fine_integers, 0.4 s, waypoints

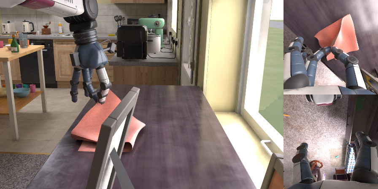R 454 73 1229, 0 0 -100, 0 100 0, 126, tips 0 -75 145, 23 74 147, 0 74 147, -23 74 147. L -151 681 1151, -4 16 -99, 63 77 10, 0, tips 0 9 145, 23 -78 145, 0 -5 147, -23 -78 145. Camera 607 828 1382, -96 -4 -28, -4 100 1
45436,7283,122895,6,31409,-1,12610,0,-7529,14510,2303,7362,14675,0,7361,14675,-2303,7362,14675,-15115,68132,115059,-10166,-28692,-2098,0,0,879,14470,2303,-7820,14518,0,-521,14738,-2303,-7808,14524

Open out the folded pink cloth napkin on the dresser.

45451,7283,122881,-2,31412,-6,12610,0,-7528,14510,2303,7360,14675,0,7360,14675,-2303,7360,14675,-12568,72108,116356,-4164,-30329,-2929,0,0,-406,13872,2303,-7866,14497,0,1612,13586,-2303,-7854,14503
